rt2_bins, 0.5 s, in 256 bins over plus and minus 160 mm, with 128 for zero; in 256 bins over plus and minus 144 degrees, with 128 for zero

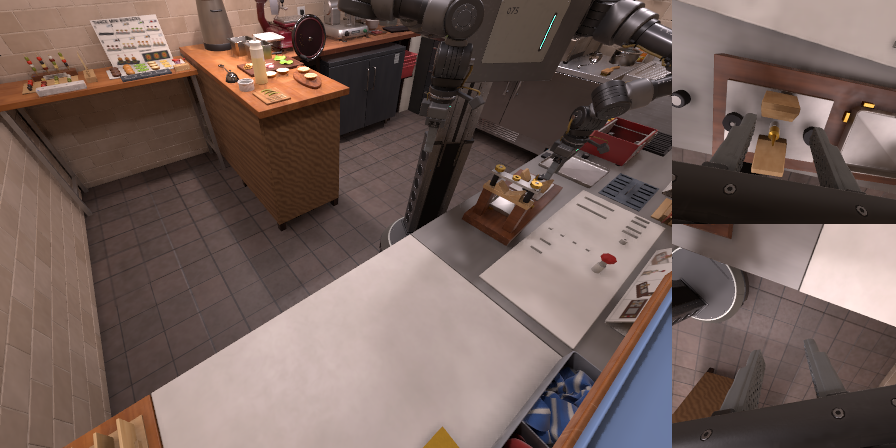R 432 -348 1183, 0 0 -100, 90 -45 0, 42. L 332 197 983, 0 0 -100, 55 -83 0, 56. Base. Camera 1125 -674 1580, -70 6 -71, 8 100 0

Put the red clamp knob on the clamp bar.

0 127 127 128 128 128 128 159 128 128 128 128 128 128 125 128 128 120
